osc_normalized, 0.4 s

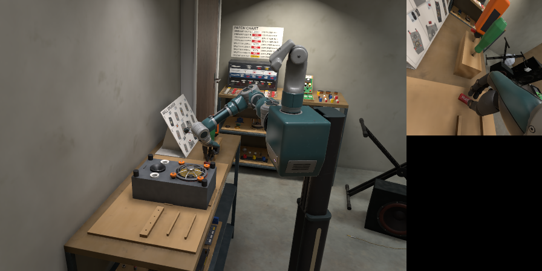R 284 -512 50, 0 0 -100, -66 -75 0, 6, tips 15 35 124, 24 56 125, 6 57 125, -10 40 66, -21 39 60. Base. Camera 469 1100 836, -9 -92 -37, -100 8 2

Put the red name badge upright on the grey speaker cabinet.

[-0.006, 0.004, -0.075, 0.002, 0.001, -0.013, 0.43, 0.001, -0.022, 0.000, 0.000, 0.025, -0.005, 0.000, 0.021, 0.000, 0.000, 0.000, 0.000, 0.000, 0.000, 0.000, 0.000, 0.000, 0.000]
